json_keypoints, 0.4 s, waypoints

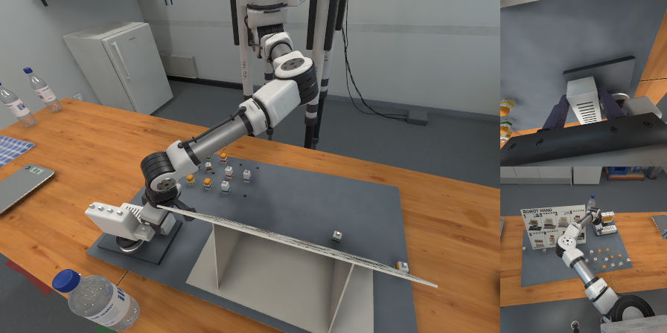R 853 -85 61, 5 -35 -94, 99 14 0, 54. Base. Camera 1057 318 591, -63 -34 -70, -41 91 -8
{"arm": {"points": [846.7, -43.9, 173.7, 816.1, -90.7, 61.2, 889.7, -80.0, 61.3]}, "base": [0.0, 0.0, 0.000]}

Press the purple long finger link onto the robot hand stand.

{"arm": {"points": [820.5, -22.6, 209.8, 797.5, -69.0, 97.7, 855.3, -60.6, 97.5]}, "base": [0.0, -0.5, 0.000]}
